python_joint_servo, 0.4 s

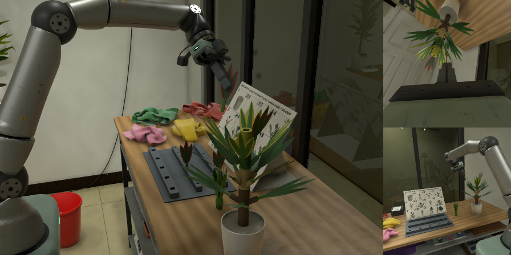R joints -28 22 -13 77 -43 82 69, 600 15 425, 22 -71 -67, 77 55 -32, 2. Torso joints 504. Base. Camera 230 -918 703, 26 89 -37, 96 -29 -2
arm.servo_j([-0.484, 0.389, -0.224, 1.340, -0.756, 1.437, 1.205])
arm.gripper.move(0.002)
torso.move(0.504)
base.move(0.000, 0.000, 0.000)

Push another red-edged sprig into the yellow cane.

arm.servo_j([-0.321, 0.567, -0.299, 1.041, -0.693, 1.596, 1.092])
arm.gripper.move(0.000)
